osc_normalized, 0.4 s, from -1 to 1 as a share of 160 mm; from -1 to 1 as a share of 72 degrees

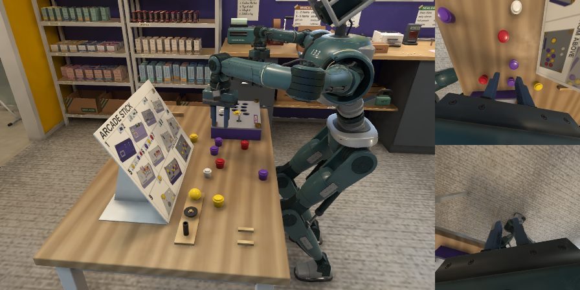R 310 -410 122, 0 0 -100, -79 -61 0, 25. L 460 286 129, 0 0 -100, 96 -27 0, 34. Base. Camera 378 1232 572, 8 -87 -49, -100 -10 0

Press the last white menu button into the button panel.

[0.000, 0.000, 0.000, 0.000, 0.000, 0.000, 0.55, 0.108, 0.542, -0.071, 0.000, 0.000, 0.000, 0.39, 0.000, 0.000, 0.000]
